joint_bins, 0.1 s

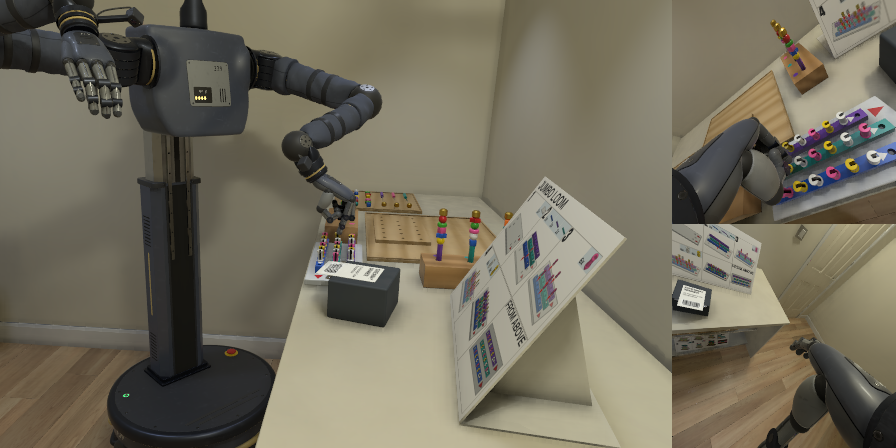R joints 67 97 -48 130 78 -77 46, 416 -400 350, 0 0 -100, 98 -18 0, 96, tips 15 -30 113, 21 123 113, 4 124 114, -13 124 110, -29 118 91. L joints 77 22 -106 102 46 -98 134, 504 106 78, 0 0 -100, -68 -73 0, 0, tips 21 -44 81, 17 -50 125, 6 -44 75, -10 -40 66, -22 -38 60. Torso joints 750. Base. Camera 1311 -761 410, -66 70 -26, 72 69 4

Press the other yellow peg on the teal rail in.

128 128 128 127 128 128 128 255 128 128 128 128 128 128 128 128 128 128 128 128 128 128 128 128 129 128 129 128 128 128 0 128 128 128 128 129 128 128 128 128 128 128 128 128 128 128 128 128 128 128
